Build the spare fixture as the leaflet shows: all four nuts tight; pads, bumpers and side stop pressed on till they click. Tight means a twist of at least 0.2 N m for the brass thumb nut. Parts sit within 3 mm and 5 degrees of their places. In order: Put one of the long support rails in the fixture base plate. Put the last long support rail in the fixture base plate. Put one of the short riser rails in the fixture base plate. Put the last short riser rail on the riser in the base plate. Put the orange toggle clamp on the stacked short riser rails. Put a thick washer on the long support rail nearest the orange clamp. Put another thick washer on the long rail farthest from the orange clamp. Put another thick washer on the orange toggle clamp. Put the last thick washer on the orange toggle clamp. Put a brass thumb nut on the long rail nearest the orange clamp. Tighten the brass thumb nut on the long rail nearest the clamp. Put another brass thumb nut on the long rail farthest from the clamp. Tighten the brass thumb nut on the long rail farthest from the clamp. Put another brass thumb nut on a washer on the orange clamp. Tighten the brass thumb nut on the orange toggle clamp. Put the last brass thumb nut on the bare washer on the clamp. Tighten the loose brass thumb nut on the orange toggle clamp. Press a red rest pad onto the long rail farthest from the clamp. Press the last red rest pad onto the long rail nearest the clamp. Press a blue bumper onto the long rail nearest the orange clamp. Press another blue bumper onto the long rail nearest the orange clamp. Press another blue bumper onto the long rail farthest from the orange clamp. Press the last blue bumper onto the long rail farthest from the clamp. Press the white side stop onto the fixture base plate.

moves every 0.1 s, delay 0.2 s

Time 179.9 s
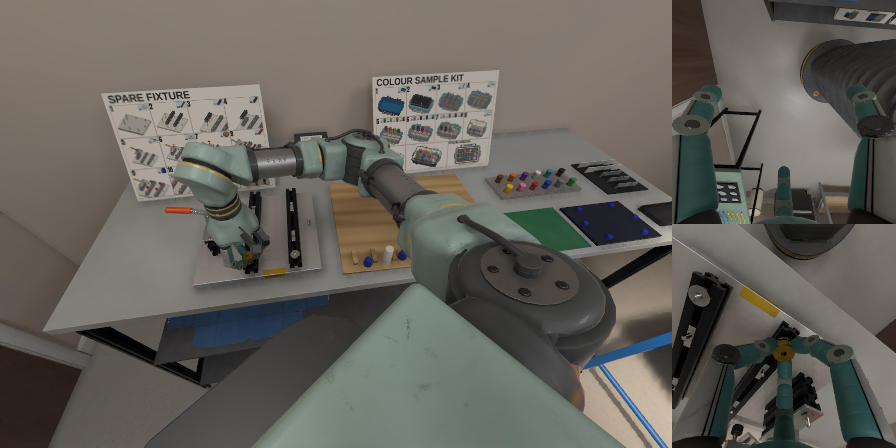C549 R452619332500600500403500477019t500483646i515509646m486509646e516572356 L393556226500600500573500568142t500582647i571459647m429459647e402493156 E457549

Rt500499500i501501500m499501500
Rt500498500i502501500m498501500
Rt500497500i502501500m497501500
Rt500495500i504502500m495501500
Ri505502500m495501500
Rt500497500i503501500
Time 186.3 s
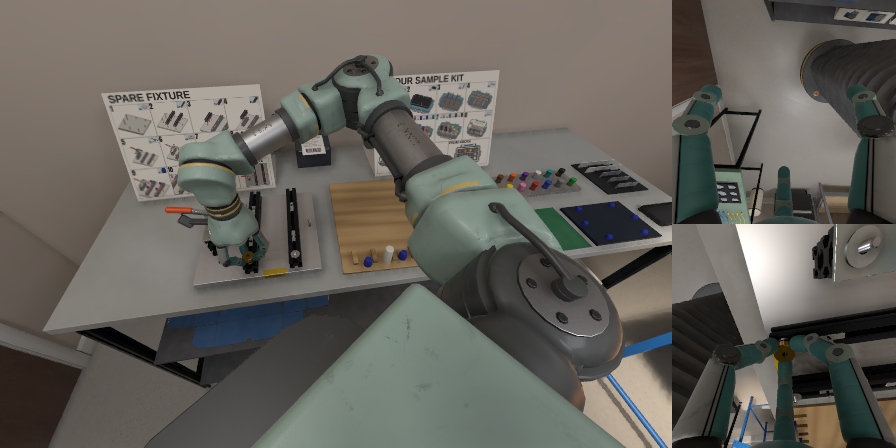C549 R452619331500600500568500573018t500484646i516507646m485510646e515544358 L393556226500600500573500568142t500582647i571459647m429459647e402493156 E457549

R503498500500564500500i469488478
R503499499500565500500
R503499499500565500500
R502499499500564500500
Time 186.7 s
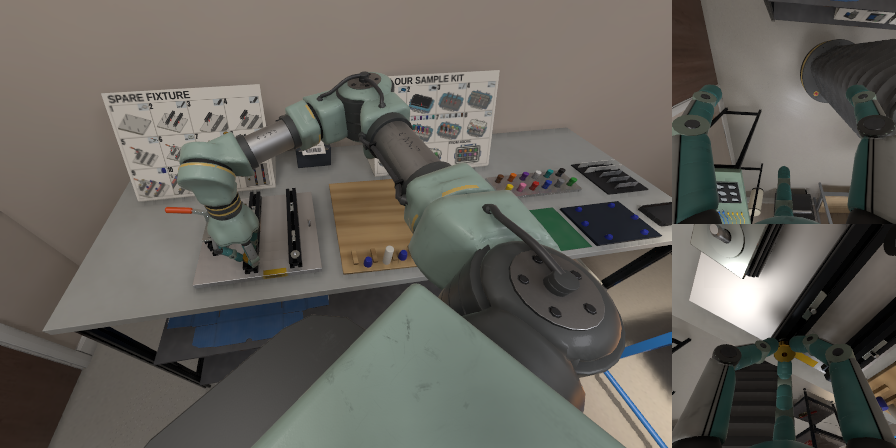C549 R452619331500600500600500501018t500484646i515507646m485510646e517550359 L393556226500600500573500568142t500582647i571459647m429459647e402493155 E457549

R502499498500564499500
R502498498500564499500
R502498498500564500500i470489479
R502498498500564500500
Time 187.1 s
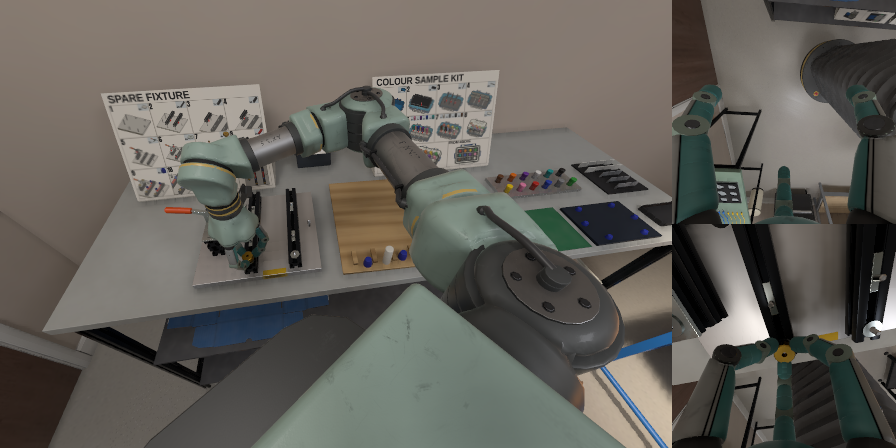C549 R452619331500600500569500428018t500484646i515507645m485509646e517555359 L393556226500600500573500568142t500582647i571459647m429459647e402493155 E457549

R502498498500564500500
R501498498500564500500
R501498498500564500500
R501498499500564500500
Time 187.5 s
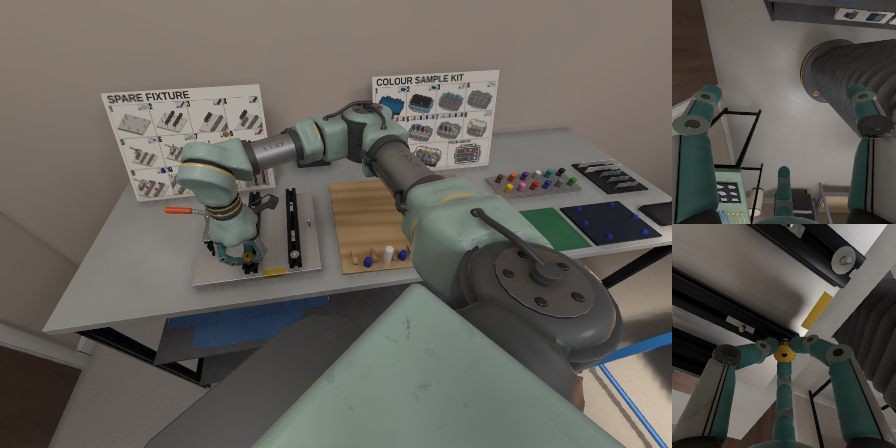C549 R452619331500600500495500400018t500484646i515508645m485509646e517562358 L393556226500600500573500568142t500582647i571459647m429459647e402493155 E457549

R500498499500564500500
R500499499500564500500
R500499499500560500500
R500499500500542500500
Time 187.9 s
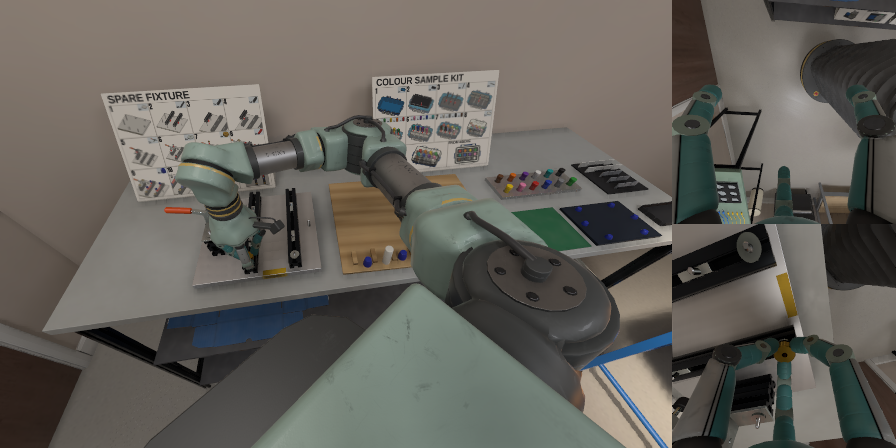C549 R452619331500600500424500435018t500485646i515508645m485509646e517568357 L393556226500600500573500568142t500582647i571459647m429459647e401493156 E457549

hold
hold
hold
hold
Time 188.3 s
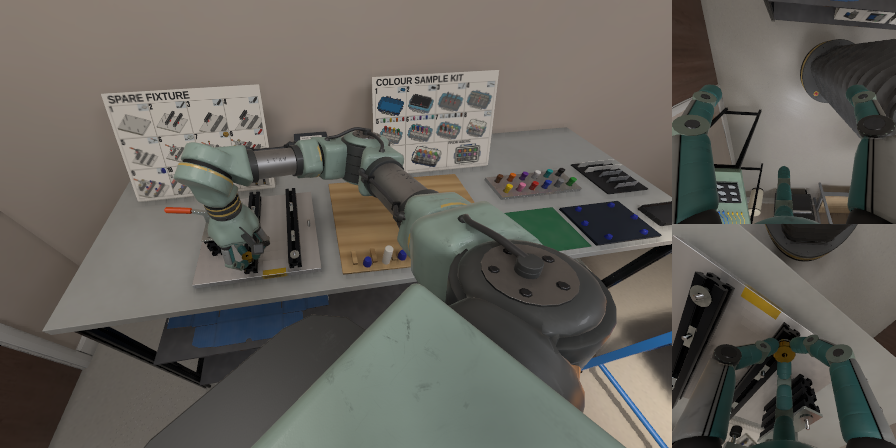C549 R452620331501600500403501476018t500485646i515508645m485509646e516571356 L393556226500600500573500568142t500582647i571459647m429459647e401493156 E457549

Rt500513493i484494491m517489490
Rt500499500i499500500m501500500
Rt500499500i501501500m499501500
Rt500498500i502501500m498501500
R501499500t500497500i502502500m497502500
Rt500495500i504503500m496502500
Rt500494500i504503500
Rt500496500i502502500
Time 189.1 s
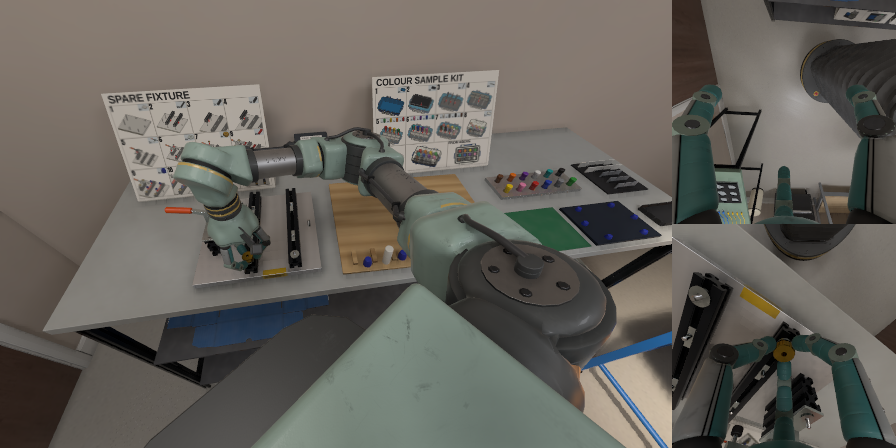C549 R452619332501600500403500476026t500480646i518510646m481511646e516571356 L393556226500600500573500568142t500582647i571459647m429459647e401493156 E457549

hold
hold
R501499500500488501500
R501499500500467501500i501500500
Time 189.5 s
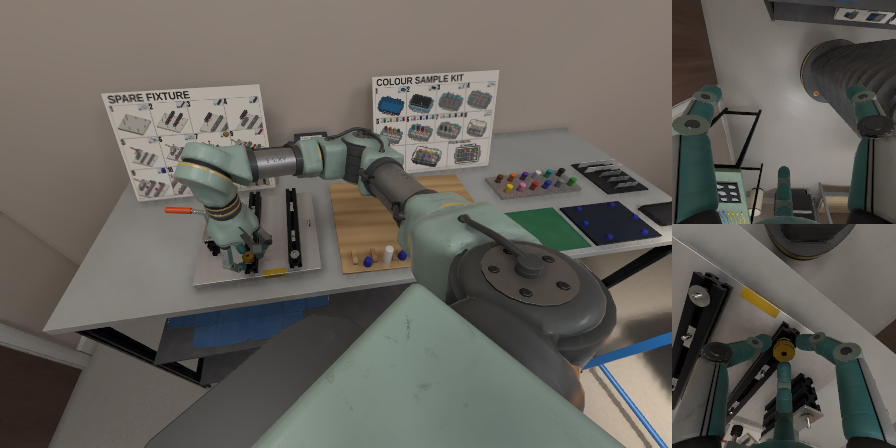C549 R452619331501600500403500476033t500475646i521512646m479512646e516571356 L393556226500600500573500568142t500582647i571459647m429459647e401493156 E457549

R501499500500448500500
R502499499500439500500
R502499499500436500500
R501498499500436500500
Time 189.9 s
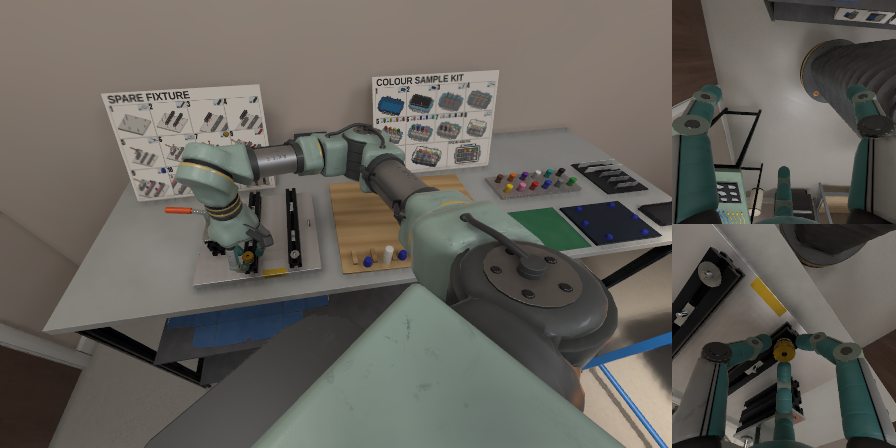C549 R452620331500600500422500437034t500475646i522512646m479512646e517567357 L393556226500600500573500568142t500582647i571459647m429459647e401493156 E457549

R501498500500436500500
R501498500500436500500
R501499500500436500500
R501499500500436500500
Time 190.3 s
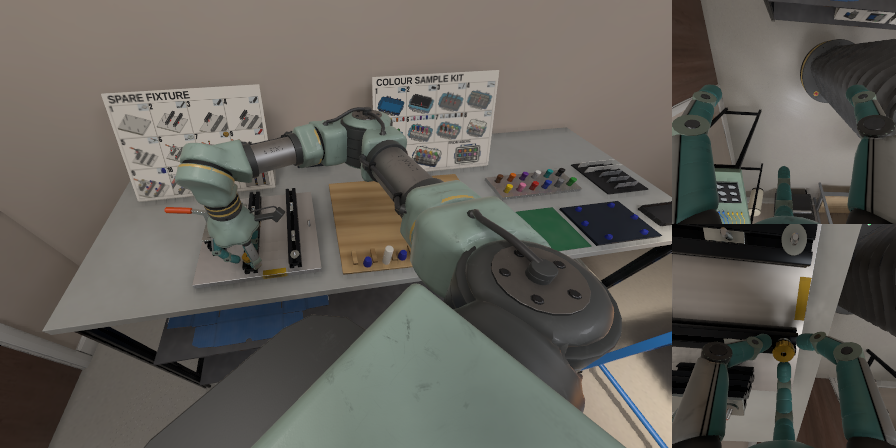C549 R452619331500600500482500402034t500475646i522512646m479512646e517561358 L393556226500600500573500568142t500582647i571459647m429459647e401493156 E457549

R501499500500436500500
R501498500500436500500
R501498499500436500500
R501498499500437500500
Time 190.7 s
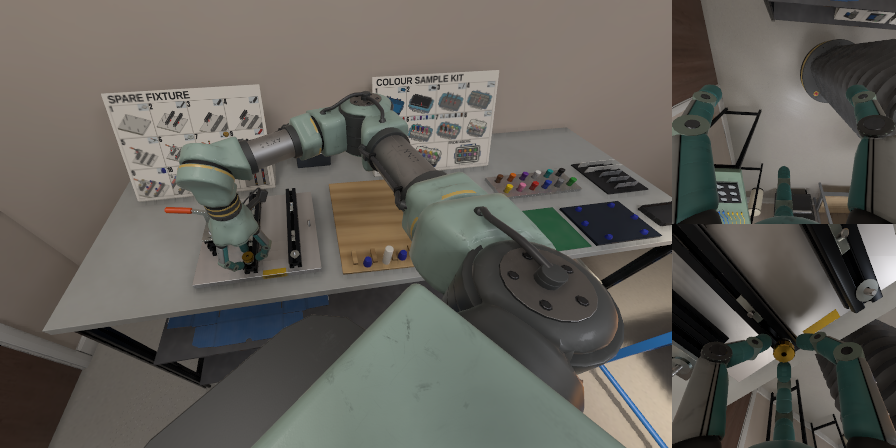C549 R452620331500600500567500426034t500475646i522512646m479512646e516553359 L393556226500600500573500568142t500582647i571459647m429459647e401493156 E457549

R502499499500437500500
R502499500500436500500
R501499500499436500500
R501498500499436500500
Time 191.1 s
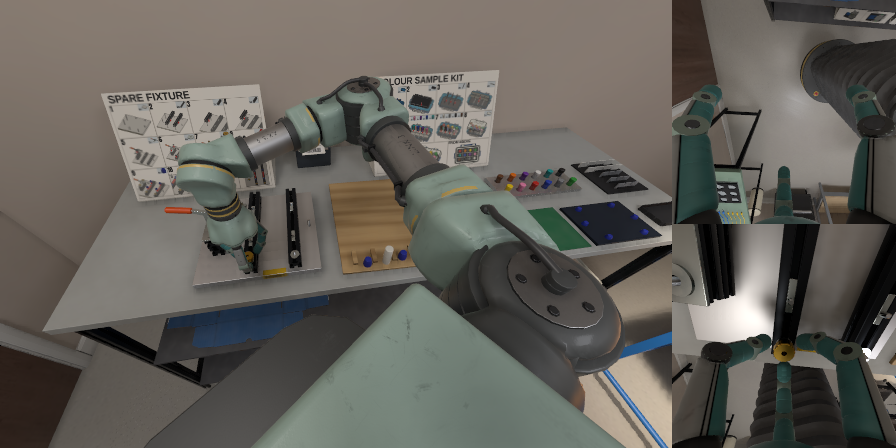C549 R452619331500600501599500487034t500475646i522512646m479512646e515548359 L393556226500600500573500568142t500582647i571459647m429459647e402493156 E457549

R501499500500436500500
R502499500500436501500
R502499500500436500500
R502499499500436500500
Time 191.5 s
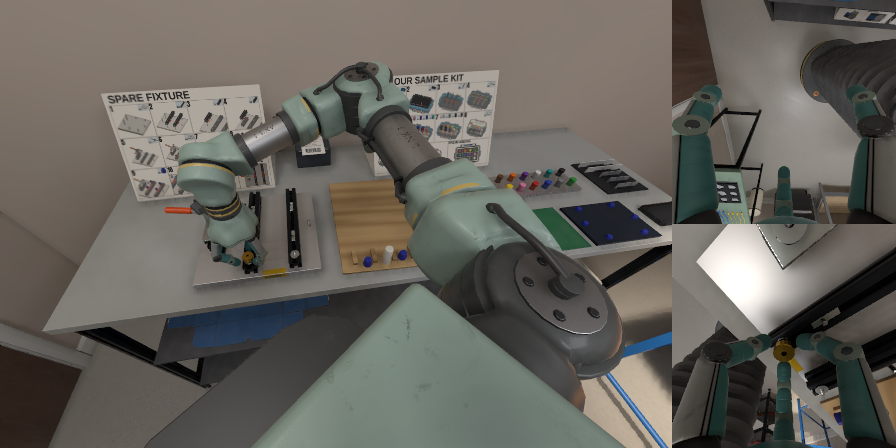C549 R452619331500600500571500571034t500475646i522512646m479512646e514542358 L393556226500600500573500568142t500582647i571459647m429459647e402493156 E457549

R501499500500436500500
R501499499500436500500
R501498500500436500500
R501498499500436500500
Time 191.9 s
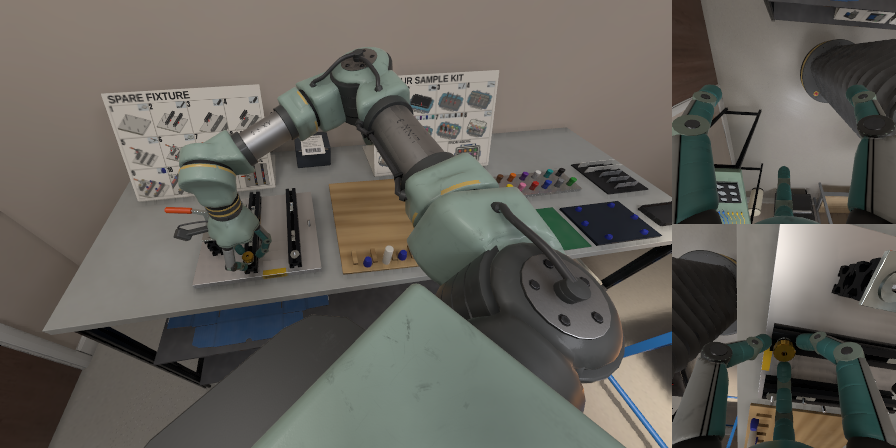C549 R452620331500600500497500600034t500475646i522512646m479512646e513538357 L393556226500600500573500568142t500582647i571459647m429459647e401493156 E457549

R501499500500436500500
R501499500500436500500
R501499500500448500500
R501498500500470500500
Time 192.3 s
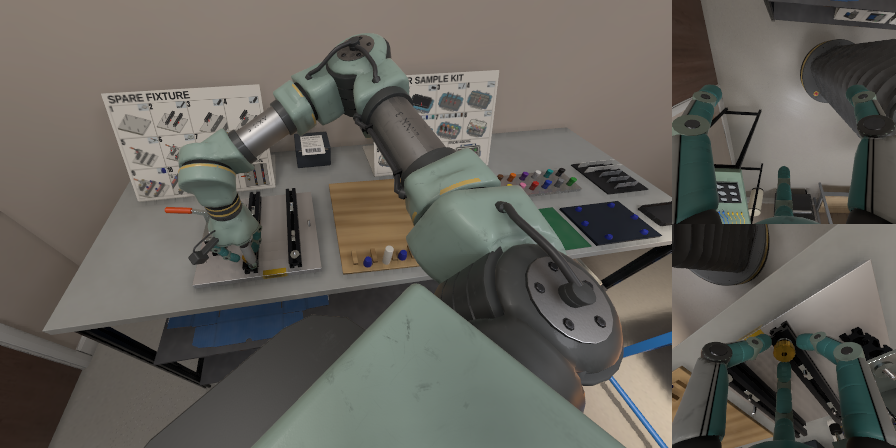C549 R452620331500600500426500567034t500475646i522512646m479512646e512534356 L393556226500600500573500568142t500582647i571459647m429459647e402493156 E457549

hold
hold
hold
Rt500504500i497499500m503498500
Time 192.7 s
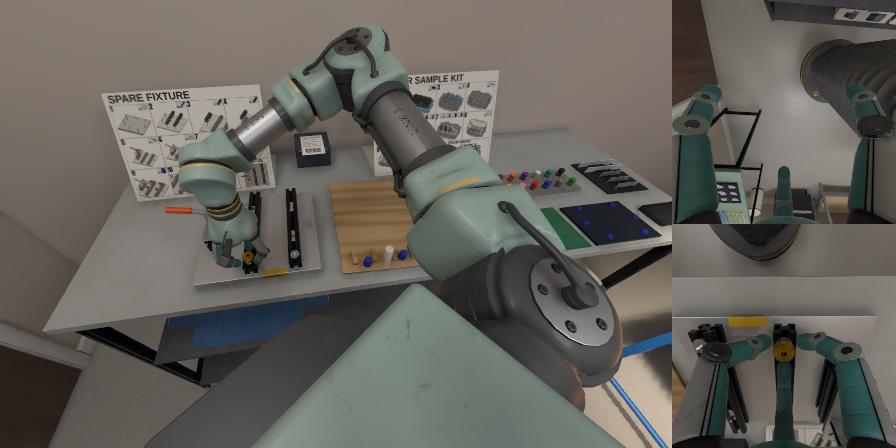C549 R452619331500600500407500536034t500475646i522512646m479512646e512532356 L393556226500600500573500568142t500582647i571459647m429459647e402493156 E457549

Rm504498500
Rt500504500i496498500m504498500
Rt500504500i497498500m504497500
Rt500504500i497498500m504497500
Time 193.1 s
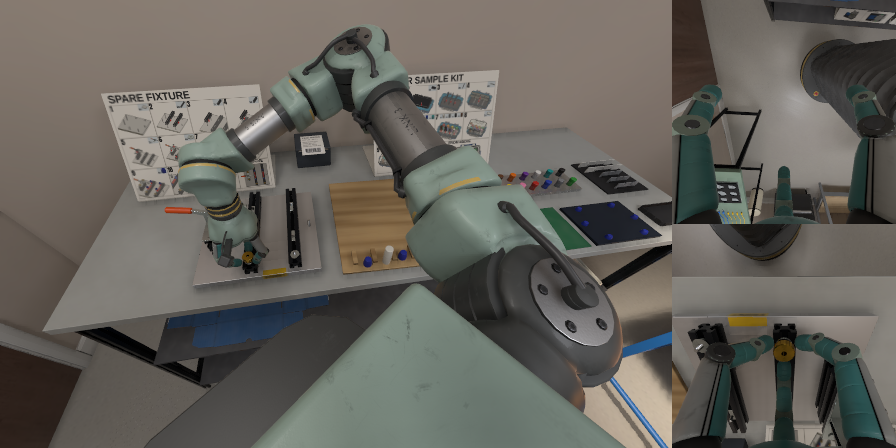C549 R452619331500600500407500536028t500479646i520511646m482511647e512532356 L393556226500600500573500568142t500582647i571459647m429459647e402493156 E457549

Rt500499500i497498500m504497500
R501499499500503500500t500499500i496498501m500500499
R501499499500522500500t500506498i495497498m507496497
R502499499500544500500t500517493i482490490m519489489
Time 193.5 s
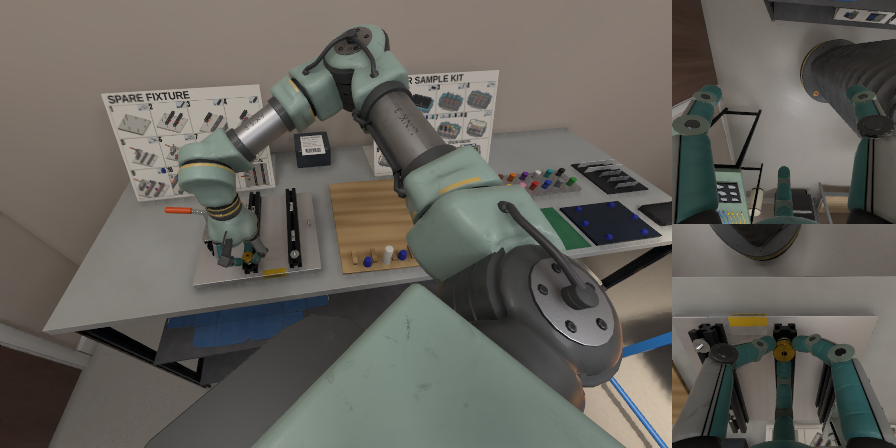C549 R452619331500600500407500537023t500479647i517509647m484509647e512532356 L393556226500600500573500568142t500582647i571459647m429459647e401493156 E457549

R502499500500559500500t500520490i478488485m525485484
R502499500500563500500
R502499500500564501500t500519489i474489483m525482481
R502498500500564501500t500521488i471488481m528480479
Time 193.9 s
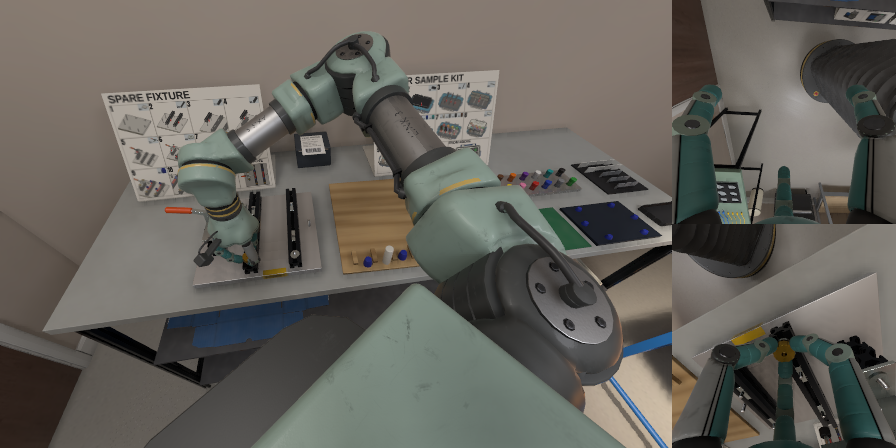C549 R452619331500600500447500585018t500483646i516506646m486510646e513535356 L393556226500600500573500568142t500582647i571459647m429459647e402493156 E457549

R502498500500564500500t500524486i469487477m530479475
R502498500500564500500i469488477
R502498500500564500500
R502498500500564500500i469489478m529478475
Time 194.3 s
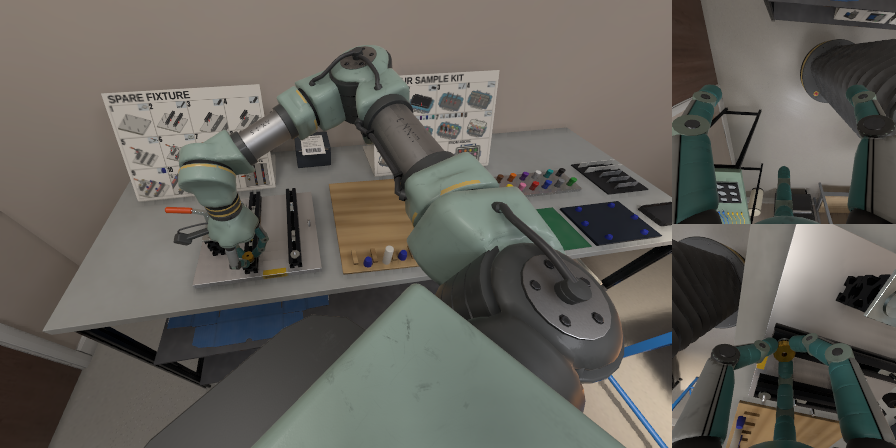C549 R452620331500600500525500597018t500484646i516506646m486510646e514539357 L393556226500600500573500568142t500582647i571459647m429459647e402493156 E457549

R502498499500565500500
R502498499500565500500e502519502
R502498499500564500500
R502498499500564500500i468490478
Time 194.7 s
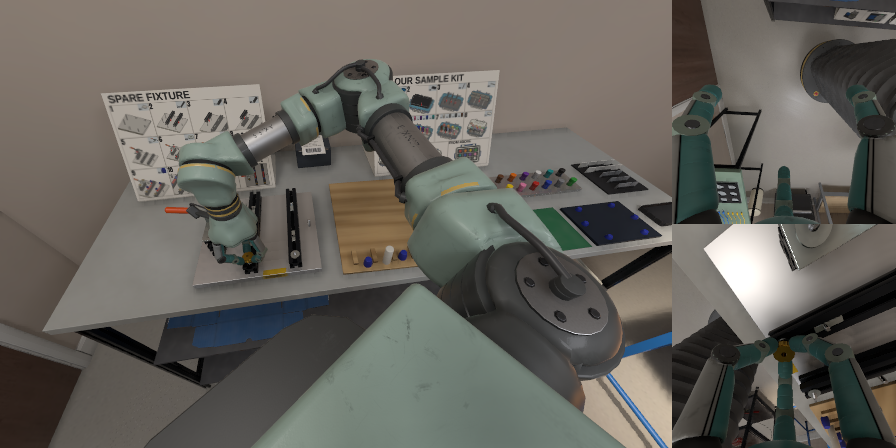C549 R452620331500600500588500548018t500484646i516506645m486510646e515545358 L393556226500600500573500568142t500582647i571459647m429459647e402493155 E457549

R502498499501564500500
R502498499501564500500
R502498499500564500500
R502498499500564500500
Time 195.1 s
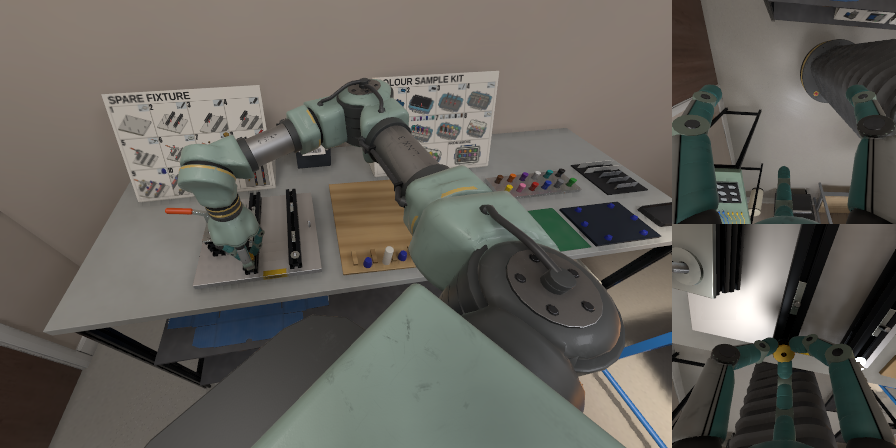C549 R452620331500600500598500480018t500484646i515507645m486510646e516550358 L393556226500600500573500568142t500582647i571459647m429459647e401493155 E457549

R502498499500564500500i468491479
R501498499500564500500
R501498499500564500500
R501498499500562500500t500521488i471492482m527479479
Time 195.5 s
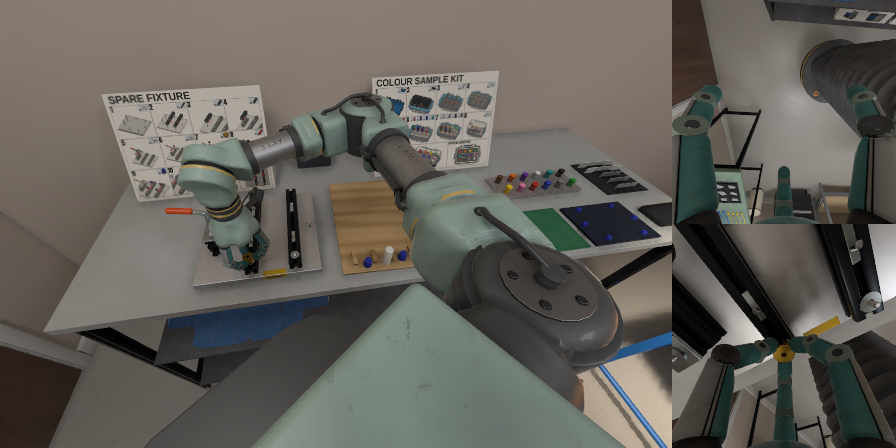C549 R452620331500600500544500410018t500484646i515507645m485510646e517557358 L393556226500600500573500568142t500582647i571459647m429459647e401493155 E457549

R501498499500550500500t500523486i468491479m530478475
R501498499500537500500t500518490i474495485m524481482
R501498499500528500500t500519490i473495484m524480481
R501498499500524500500t500521488i470494481m528478477
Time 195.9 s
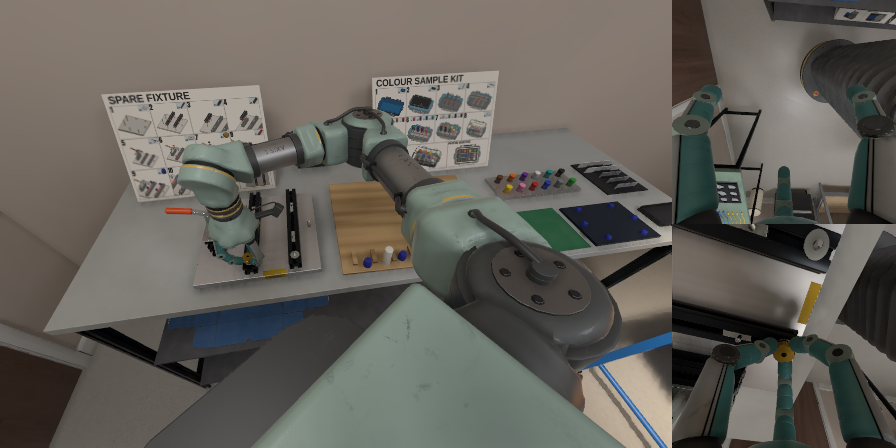C549 R452620331500600500484500401018t500484645i515507645m485510646e517562358 L393556226500600500573500568142t500582647i571459647m429459647e401493156 E457549

R500498499500524500500t500523486i467492479m530477474
R500498499500524500500
R500498499500524500500
R500497499500523500500i467493479m529476475
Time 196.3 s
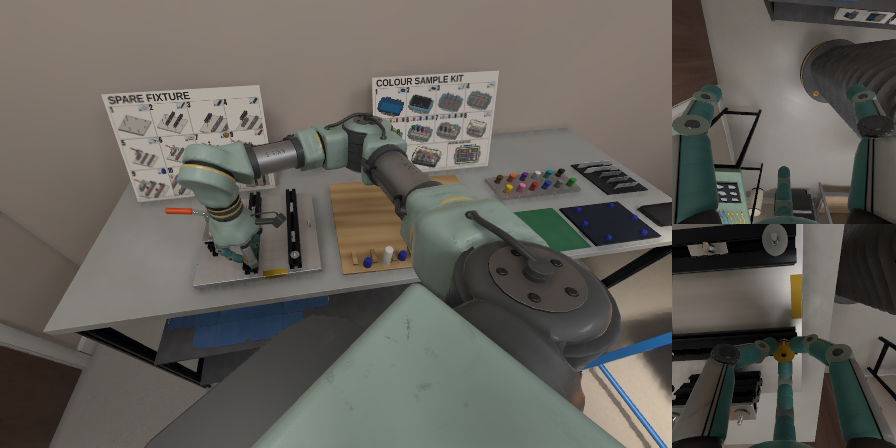C549 R452620331500600500451500413018t500484645i515507645m486511646e517565358 L393556226500600500573500568142t500582647i571459647m429459647e401493156 E457549

R500497499500524500500
R500498499500524500500i466495479m528474475
R501498499500524500500
R500497499501524500500t501522487i465497479m527473474
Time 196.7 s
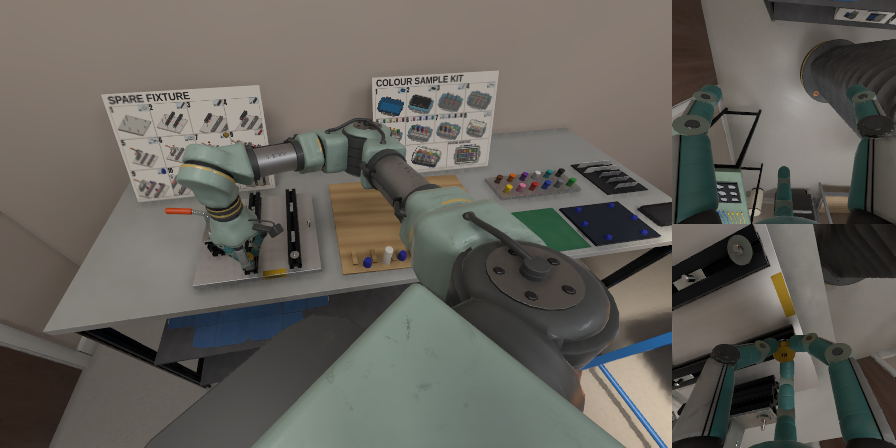C549 R452620331500600499430500428018t500484645i516505645m487512646e517567357 L393556226500600500573500568142t500582647i571459647m429459647e401493155 E457549

R500497499500524500500
R500498500500524500500i465498479m526471474
R500498500500524500500
R501498499500523500500t501524487i469492480m525469474
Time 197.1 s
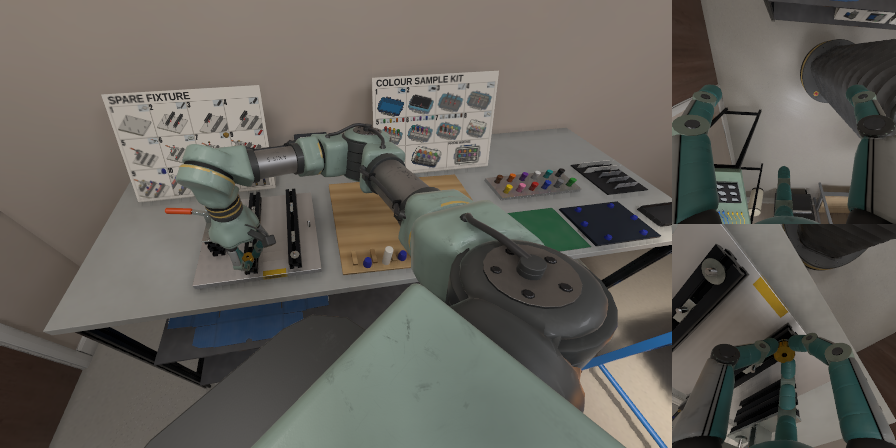C549 R452620331500600500412500452018t500484645i516506645m488514646e517569357 L393556226500600500573500568142t500582647i571459647m429459647e401493156 E457549

R502498499500517500500t501524486i473486481m523470475
Rt501526485i491477487m522473477
Rt500522487i500485497m525499486
Rm524501487
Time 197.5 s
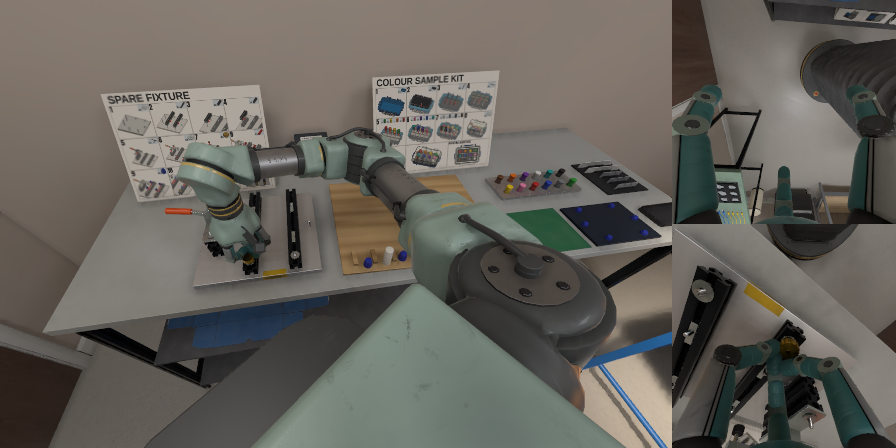C549 R453620332500600500403500476009t500488643i489506632m492490638e517572355 L393556226500600500573500568142t500582647i571459647m429459647e401493155 E457549

Rt500521488i498488496
Ri496490495m524498486
Rt500514491i502494500m517502491
Rt500500497i517503508m501511501
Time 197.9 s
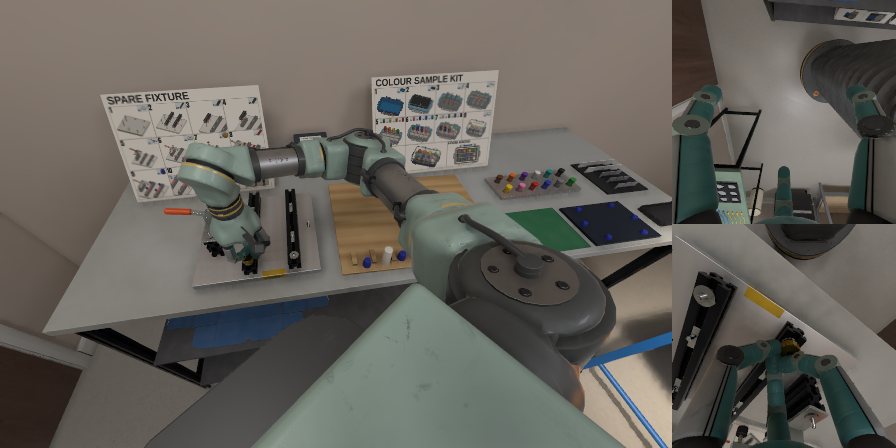C549 R452620332500600500403500477008t500488645i491504634m492490640e517572356 L393556226500600500573500568142t500582647i571459647m429459647e401493155 E457549

Rt500489501i528509512m488518506
Rt500489501i529511512m486520507
Rt500490502i529512511m487518507
Rt500496501i529511510m492513504
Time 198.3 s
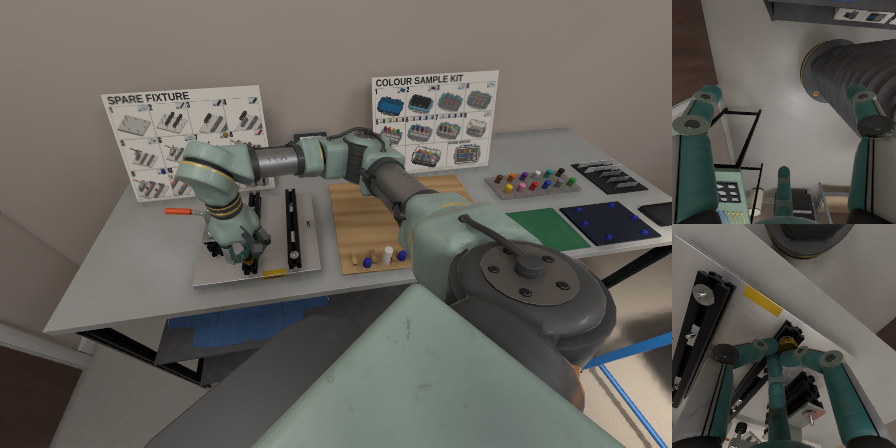C549 R452619332500600500403500476014t500479646i504506639m483502644e516571356 L393556226500600500573500568142t500582647i571459647m429459647e401493156 E457549

Ri531512510m498505501
R503504498500496499500i531513510m501501500
R503505497500481499500i532514510
R503505497500465499500i532514509
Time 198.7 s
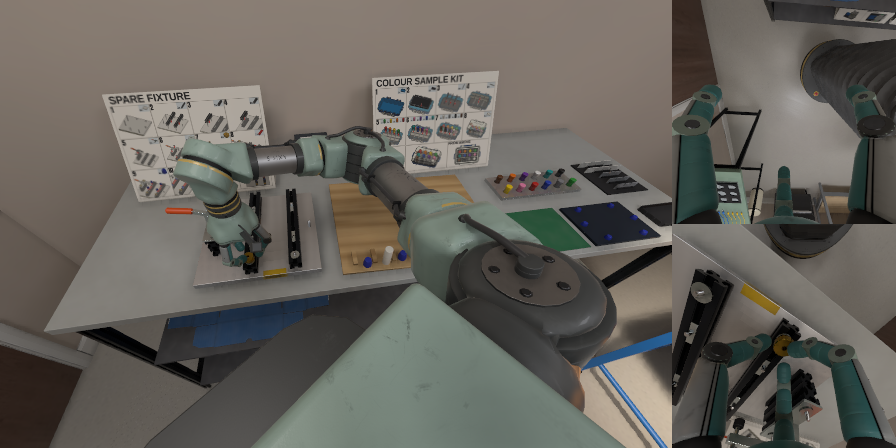C549 R451618332499600500403499476029t500475647i513508641m477513647e516571356 L393556226500600500573500568142t500582647i571459647m429459647e401493156 E457549

R503506496500454499500i533514509
R503506497500450499500i524510507
R501499499500450500500i490496499
R501498500500450500500i480492497
